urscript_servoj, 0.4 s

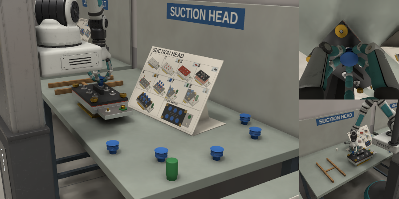R joints -48 32 125 0 23 147, 338 309 122, 0 0 -100, -16 -99 0, 36, tips 0 -27 146, 25 -8 146, 15 21 146, -15 20 147, -24 -9 147. Torso joints 783. Base. Camera -300 -1115 526, 51 80 -31, 84 -54 0
servoj([-0.8347, 0.5518, 2.1823, 0.0053, 0.4072, 2.5613])
rq_move(197)
set_thumb([0.000, -0.027, 0.146])
set_index([0.025, -0.008, 0.146])
set_middle([0.015, 0.021, 0.146])
set_ring([-0.015, 0.020, 0.147])
set_little([-0.024, -0.009, 0.147])
set_torso([0.783])
set_base([0.000, 0.000, 0.0000])

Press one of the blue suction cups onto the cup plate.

servoj([-0.8349, 0.5617, 2.1793, 0.0038, 0.4001, 2.5596])
rq_move(223)
set_thumb([0.000, -0.011, 0.138])
set_index([0.005, -0.001, 0.135])
set_middle([0.002, 0.004, 0.135])
set_ring([-0.002, 0.003, 0.135])
set_little([-0.003, -0.002, 0.135])
